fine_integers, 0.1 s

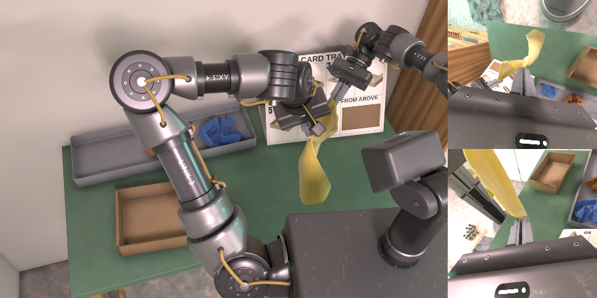R 597 -43 298, -59 55 -59, 69 72 -1, 3. L 397 75 428, 14 -34 -93, -7 93 -36, 3. Base. Camera -242 295 1203, 61 -2 -79, -6 -100 -2
59716,-4290,29843,-8402,-20692,-4115,274,39664,7509,42850,-1434,29590,-5379,252,0,0,0

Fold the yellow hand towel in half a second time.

59273,-6042,32251,-9588,-21686,-3702,251,40251,9107,41827,-1763,29644,-5713,236,0,0,0
